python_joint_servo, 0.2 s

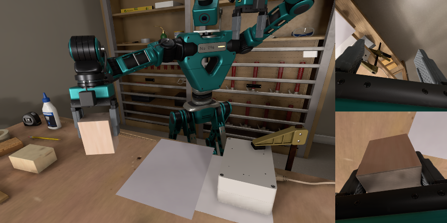R joints 58 69 -33 72 -111 103 -169, 459 -564 1018, 13 -4 -99, 31 95 0, 81. L joints 123 11 -79 87 -57 107 -96, 347 -11 1226, 0 0 -100, 0 100 0, 94. Torso joints 204. Camera 936 -525 1250, -88 29 -39, 33 94 -6
right.servo_j([1.017, 1.209, -0.583, 1.257, -1.940, 1.804, -2.945])
right.gripper.move(0.081)
left.servo_j([2.147, 0.194, -1.383, 1.520, -0.997, 1.861, -1.674])
left.gripper.move(0.094)
torso.move(0.204)

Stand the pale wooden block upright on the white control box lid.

right.servo_j([1.019, 1.210, -0.582, 1.259, -1.939, 1.807, -2.944])
right.gripper.move(0.071)
left.servo_j([2.147, 0.195, -1.383, 1.520, -0.996, 1.861, -1.674])
